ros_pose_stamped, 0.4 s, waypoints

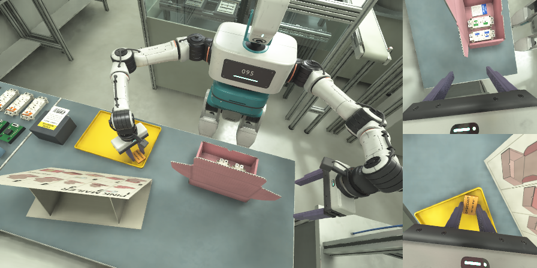R 499 -362 867, -1 0 -100, 86 -51 0, 39. L 570 252 1067, 1 -23 -97, -100 2 -1, 100. Base. Camera 837 -46 1701, -53 -8 -84, -27 96 8
right_pose: {position: {x: 0.4992, y: -0.3624, z: 0.8671}, orientation: {x: -0.870, y: -0.494, z: 0.003, w: 0.001}}
right_gripper: {position: 0.0388}
left_pose: {position: {x: 0.5704, y: 0.2516, z: 1.0666}, orientation: {x: 0.694, y: -0.711, z: 0.086, w: 0.079}}
left_gripper: {position: 0.1004}
base: {forward: 0.0000, left: 0.0000, turn_left: 0.000}

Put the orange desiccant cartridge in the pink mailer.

right_pose: {position: {x: 0.4974, y: -0.3556, z: 0.9251}, orientation: {x: -0.867, y: -0.498, z: 0.002, w: 0.000}}
right_gripper: {position: 0.0290}
left_pose: {position: {x: 0.5704, y: 0.2515, z: 1.0667}, orientation: {x: 0.694, y: -0.711, z: 0.086, w: 0.079}}
base: {forward: 0.0000, left: -0.0001, turn_left: 0.000}
